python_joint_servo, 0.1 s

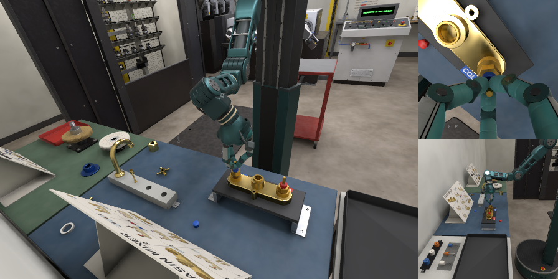R joints -27 36 65 41 -107 87, 474 282 151, 0 0 -100, 65 -76 0, 3, tips 0 -8 153, 9 5 153, -9 5 153. Torso joints 845. Base. Camera 820 645 568, -49 -69 -54, -77 63 -10
arm.servo_j([-0.479, 0.637, 1.127, 0.712, -1.862, 1.522])
arm.gripper.move(0.003)
arm.move_thumb(0.000, -0.008, 0.153)
arm.move_index(0.009, 0.005, 0.153)
arm.move_middle(-0.009, 0.005, 0.153)
torso.move(0.845)
base.move(0.000, 0.000, 0.000)

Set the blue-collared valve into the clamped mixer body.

arm.servo_j([-0.479, 0.637, 1.117, 0.710, -1.854, 1.515])
arm.gripper.move(0.000)
arm.move_thumb(0.000, 0.001, 0.148)
arm.move_index(-0.003, -0.002, 0.146)
arm.move_middle(0.003, -0.002, 0.146)
